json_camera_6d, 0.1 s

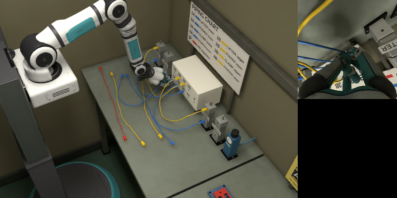R 104 -99 1922, 63 27 73, 64 -71 -30, 24, tips 0 32 90, 9 -3 147, -3 -11 124, 8 -14 107, -9 -3 147. Base. Camera 1398, 0 -68 -73
{"arm": {"position": [0.104, -0.099, 1.922], "rotation": [-0.436, -0.655, 0.618, 0.640, -0.708, -0.299], "gripper": 0.024, "thumb": [0.000, 0.032, 0.090], "index": [0.009, -0.003, 0.147], "middle": [-0.003, -0.011, 0.124], "ring": [0.008, -0.014, 0.107], "little": [-0.009, -0.003, 0.147]}, "base": [0.000, 0.000, 0.000]}

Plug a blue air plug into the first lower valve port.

{"arm": {"position": [0.104, -0.099, 1.922], "rotation": [-0.435, -0.655, 0.618, 0.639, -0.708, -0.300], "gripper": 0.030, "thumb": [0.000, 0.028, 0.100], "index": [0.007, -0.003, 0.146], "middle": [-0.012, -0.016, 0.111], "ring": [0.012, -0.016, 0.094], "little": [-0.008, -0.003, 0.146]}, "base": [0.000, 0.000, 0.000]}
